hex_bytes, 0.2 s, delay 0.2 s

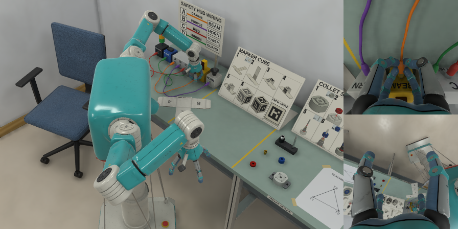R 61 990 824, 5 99 14, -46 -10 88, 126, tips 0 -73 123, 72 0 123, 0 72 123, -72 0 123. L 141 1363 1793, 10 99 10, -100 10 0, 14, tips 0 14 122, 12 0 121, 0 -13 122, -16 0 121. Base. Camera 1403, 0 68 73, 100 0 0

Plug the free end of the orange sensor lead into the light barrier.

7FB7FE80180080080000080080080080080080080080080080080080087A88A7DD800800800FFF800800800800800800800800800800800800800800800
